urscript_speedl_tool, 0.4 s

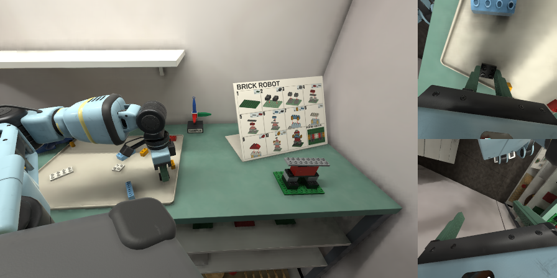R 307 97 -231, 0 100 0, -66 0 75, 110. L -149 392 374, -1 100 -1, -37 1 93, 31. Base. Head 48 34. Camera 423, 0 56 83, 100 0 0

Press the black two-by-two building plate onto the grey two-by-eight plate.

speedl(in_tool([0.000, 0.000, 0.000, 0.00, 0.00, 0.00]), a=5) # right
rq_move(0) # right
speedl(in_tool([-0.194, -0.106, -0.042, -0.01, 0.01, 0.12]), a=5) # left
rq_move(255) # left
set_base([0.000, 0.000, 0.000])
set_head([0.00, 0.00])
